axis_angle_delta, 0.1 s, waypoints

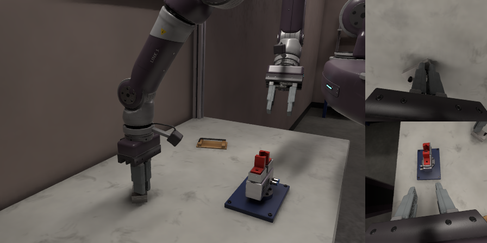R 243 -90 187, 4 61 -79, 100 -7 0, 41. L 528 168 38, -1 0 -100, 21 98 0, 9. Base. Camera 238 702 378, 32 -90 -29, -94 -33 0

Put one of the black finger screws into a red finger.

right position: 0.0 -0.1 0.0
left position: -0.2 0.0 2.1; rotation: -0.15 0.80 -0.59 0.7; gripper: 0.0
base: 0.0 0.0 0.1
